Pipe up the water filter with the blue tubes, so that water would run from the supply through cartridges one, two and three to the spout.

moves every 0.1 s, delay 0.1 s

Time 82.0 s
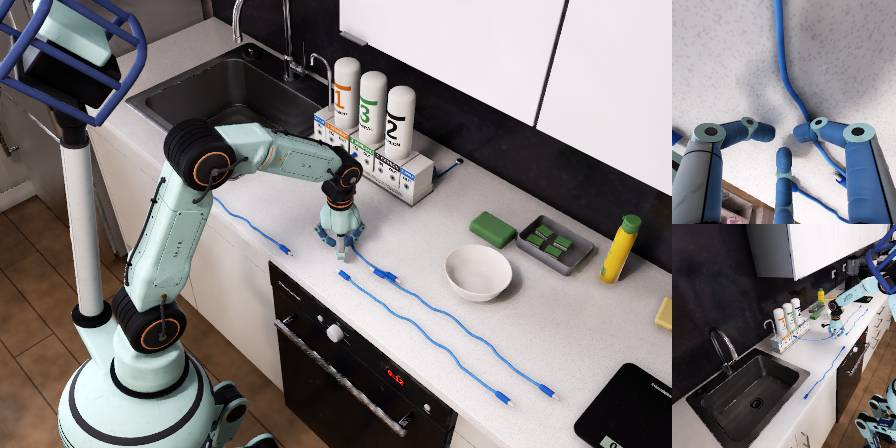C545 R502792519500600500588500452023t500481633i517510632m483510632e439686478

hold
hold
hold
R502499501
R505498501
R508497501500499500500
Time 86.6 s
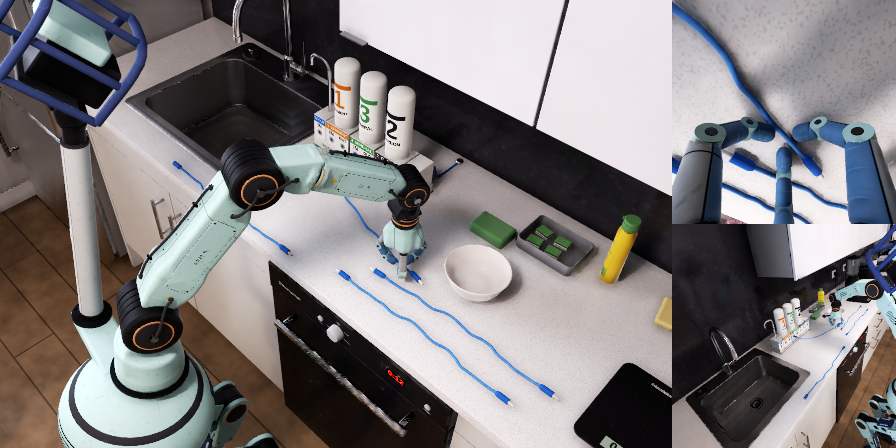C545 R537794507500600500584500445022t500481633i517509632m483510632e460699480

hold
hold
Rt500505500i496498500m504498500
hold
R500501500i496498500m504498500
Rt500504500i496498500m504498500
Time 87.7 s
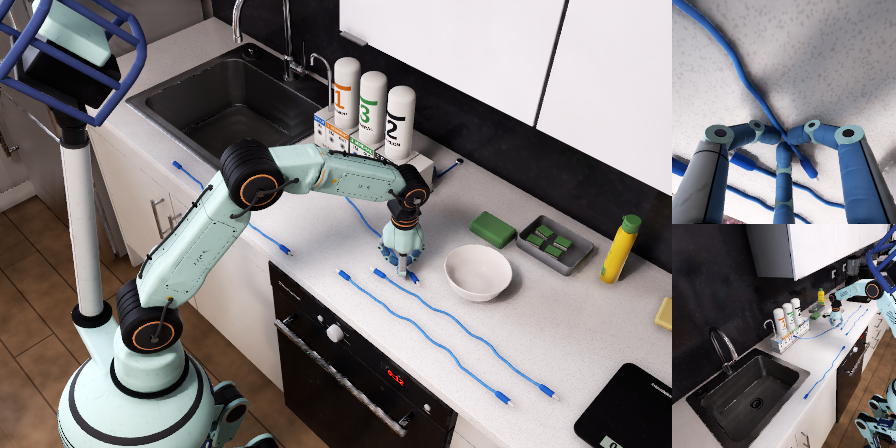C545 R537794507500600501584500445007t500489633i510507634m490505633e460699480

Rt500500499i499499499m505497499
Rt500503498i497498498m503499498
Rt500506497i494497496m505498496
Ri493496495m505497495
hold
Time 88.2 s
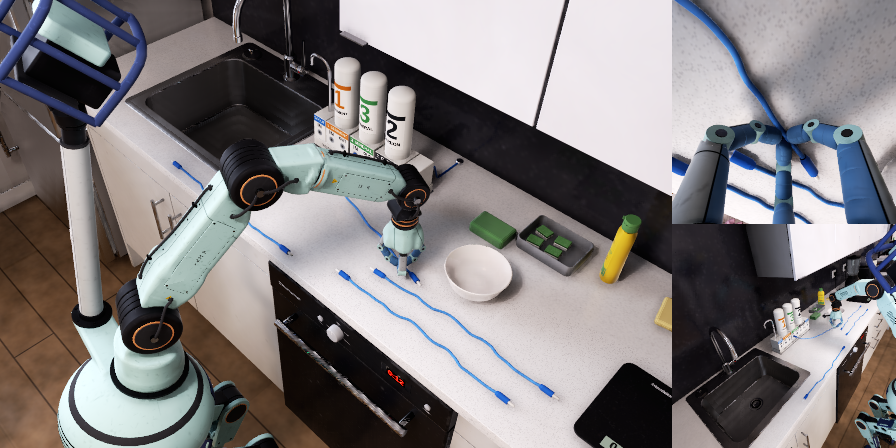C545 R537794507501600501584500445005t500490633i511506634m491505633e460699480

hold
hold
R500500500
R500498499
R500495499
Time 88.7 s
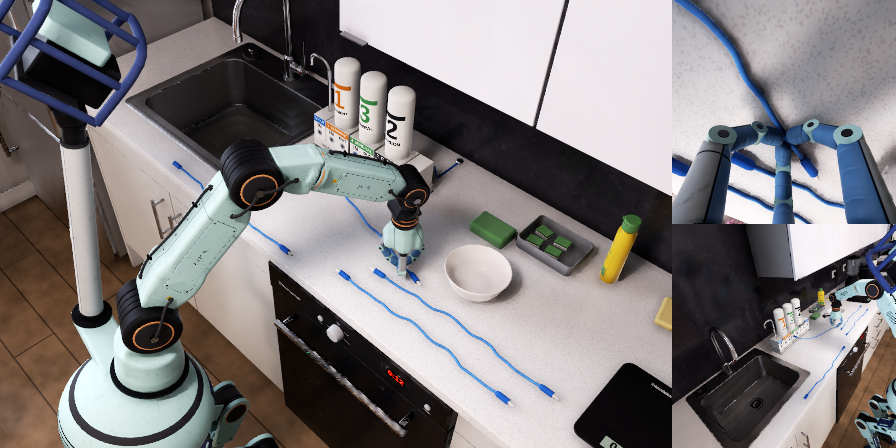C545 R537794507500600500584500445004t500491633i511506633m491504633e460699480

R500493500
R500492501
R499491501
R500491500
R501492500
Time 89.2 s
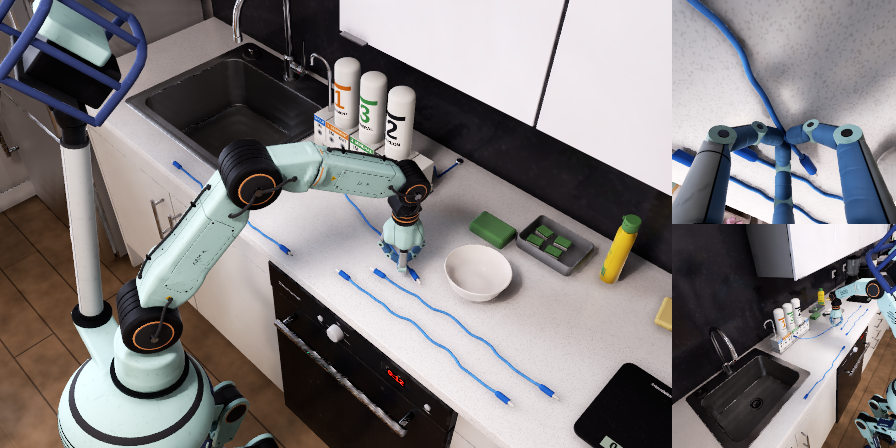C545 R536790507500600500584500445004t500491633i511506633m491504633e459698479

R501495500
R500498500
hold
hold
hold
R499498501500498500500t500506496i490495493m509496494
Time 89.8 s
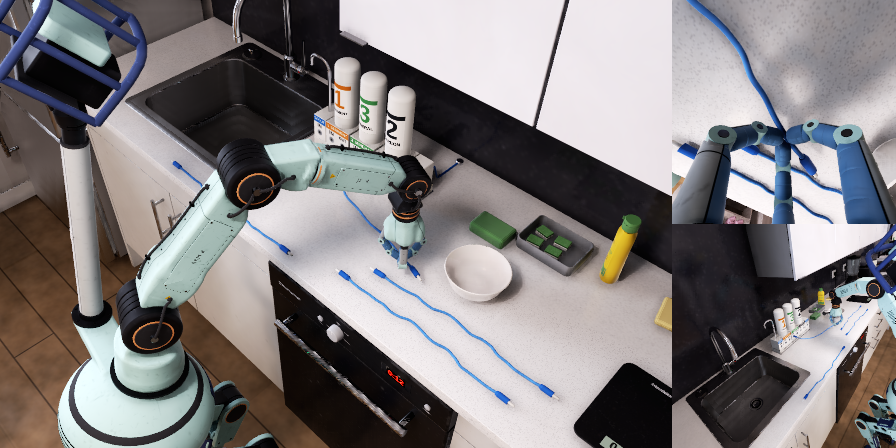C545 R537788507500600500584500445004t500491633i511506633m491504633e459698479

R498496502500495500500t500509493i486492489m513494490
R497493504500492500500t500510493i485492488m514493489
R496491505500489500500
R495489506499487500500
R494488507499487500500
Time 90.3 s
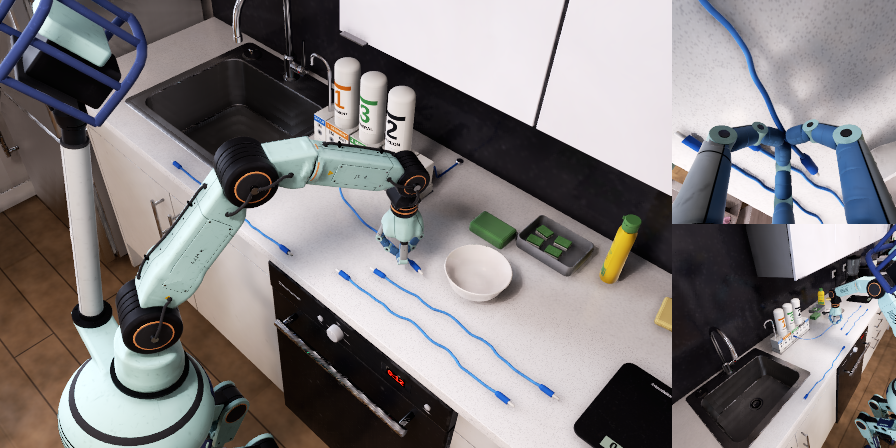C545 R535785509500600500590500457003t500492632i510506633m492503632e457696479

R494489508500487500500
R494491508500486500500i485491488
R493493508500485500500
R493494508500486501500
R493495509500486501500
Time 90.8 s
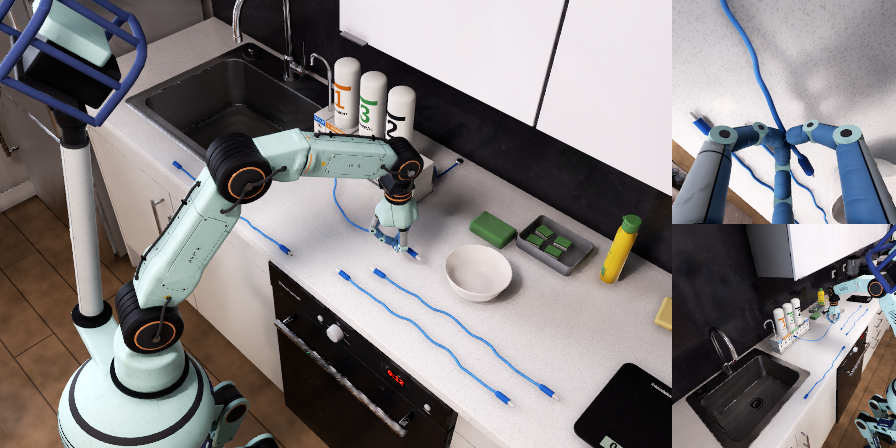C545 R532780513501600500598499483002t500492632i510506633m492502632e454695480

R494496510500486500500
R493497510500486500500
R493498511500486500500
R492499512500486500500
R492499513500486500500
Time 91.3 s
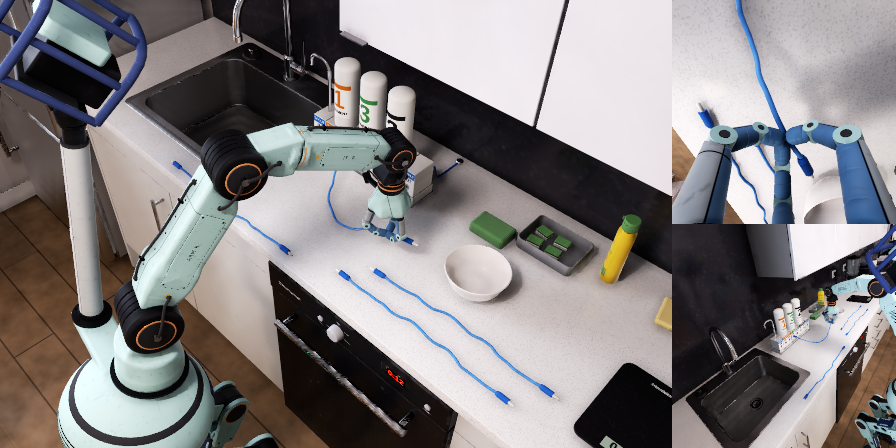C545 R528778518500600500600500509002t500492632i510506633m492502632e452694482

R492498513501486500500
R491498514501486500500
R492499514500486500500
R492499515500486500500
R492499515500486500500
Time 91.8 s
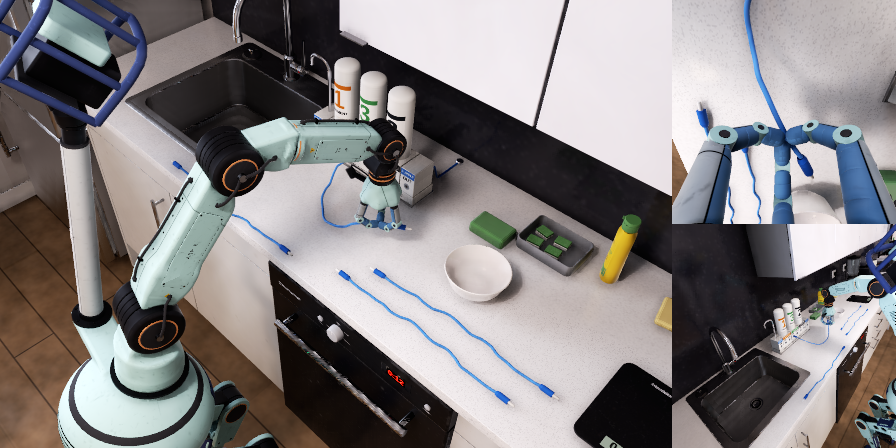C545 R524777526501600500594499535002t500492632i510506633m492502632e450693484

R492498515500486500500
R493499516500487500500
R493500516500486500500
R492501516500486500500
R493501516501486500500
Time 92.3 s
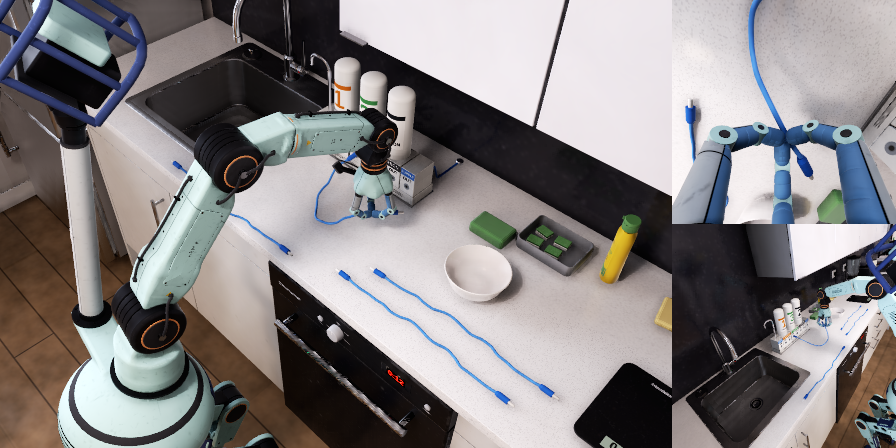C545 R520777534501600500581499558002t500492632i510506633m492502632e449694487

R495502518501486500500
R497504520500486500500
R498506521500486500500
R499506521501486499500
R500505520501487499500
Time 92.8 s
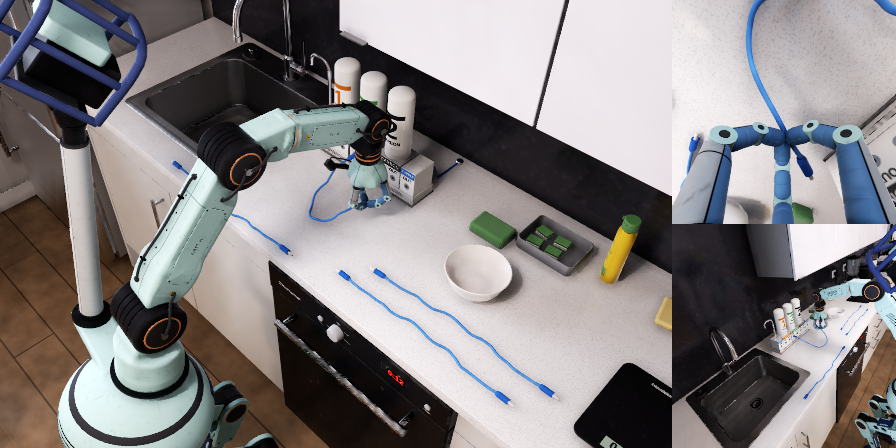C545 R518779545501600501563499578002t500492632i510506633m492502632e451697492

R501504518500489500500
R501504514500491500500
R500503510500494500500
R500501505501497500500
hold
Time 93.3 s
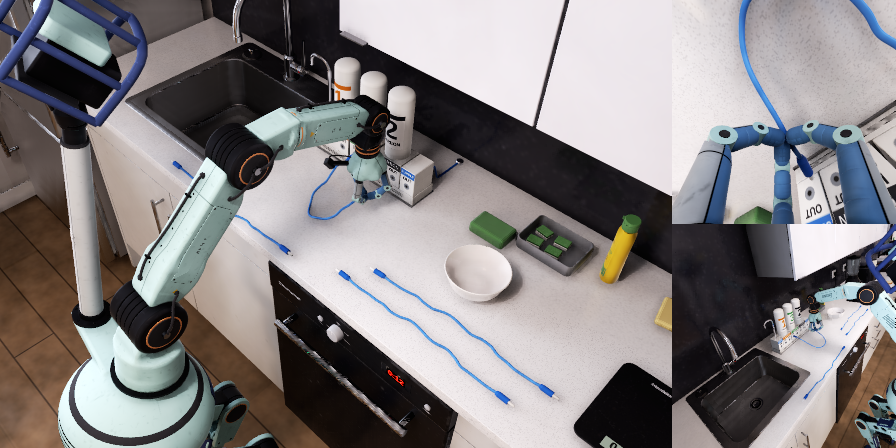C545 R518780553501600501549499587002t500492632i510506633m492502632e453701496

R500500500500500500500
R500500500
hold
hold
R501500500500498500500
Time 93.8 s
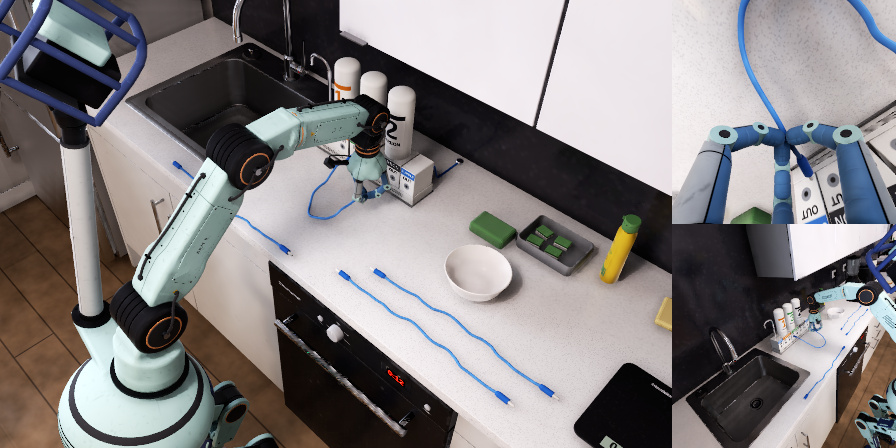C545 R518781553501600501549498587002t500492632i510506633m492502632e453701496

R501500501500496500500
R502499502499495500500
R502499503499493500500
R503500503500491500500
R504500503500491500500
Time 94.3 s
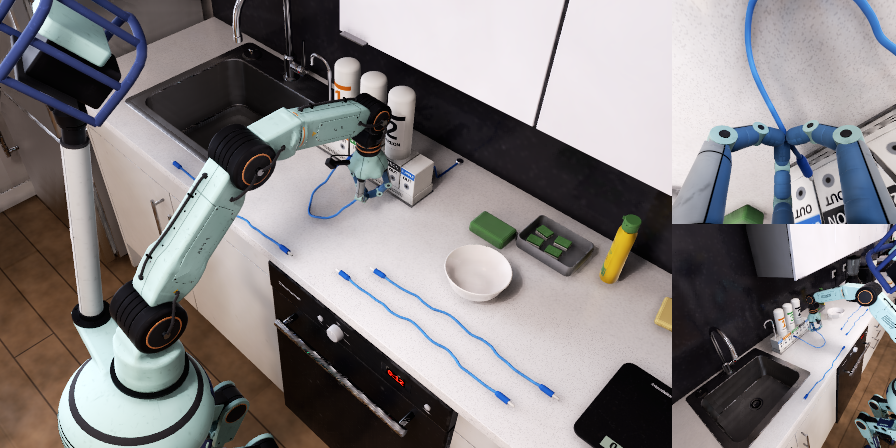C545 R519780554501600501540499592002t500492632i510506633m492502632e454703497

R504500503499491500500
R503501504499492500500
R503500503500494500500
R502500502500495500500
hold
